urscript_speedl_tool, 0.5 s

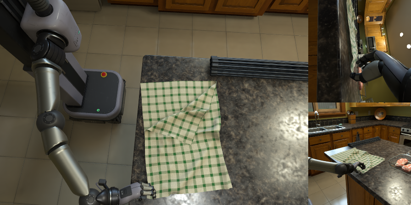R -25 831 -65, 63 72 -30, 73 -42 53, 29, tips 12 19 105, 17 60 105, 3 60 105, -11 60 102. Camera 1767, 0 95 33, 100 0 0

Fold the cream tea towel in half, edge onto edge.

speedl(in_tool([-0.035, 0.040, -0.067, 0.13, 0.03, 0.17]), a=5)
rq_move(174)
set_thumb([0.000, 0.010, -0.001])
set_index([0.000, -0.003, 0.000])
set_middle([0.000, 0.000, 0.000])
set_ring([-0.001, -0.002, 0.001])
